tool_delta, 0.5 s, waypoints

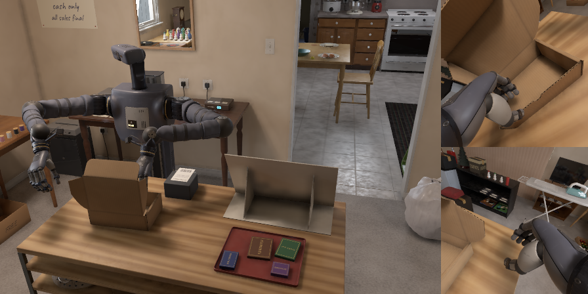R -667 778 1321, 39 91 -16, -20 -8 -98, 42, tips 15 18 125, 21 75 125, 4 75 125, -12 76 122, -28 77 109. L -350 848 1391, 0 100 -1, 35 0 94, 32, tips 15 -22 124, 21 -69 126, 5 -69 125, -12 -70 121, -28 -70 110. Base. Camera 945, -1 43 90, 100 3 0

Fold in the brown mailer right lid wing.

R534540518500510512500t500500499i500500500m500500500l500500500 L490458538500500534510t500505500i500494500m499494500r500494500l501492499 B500500500
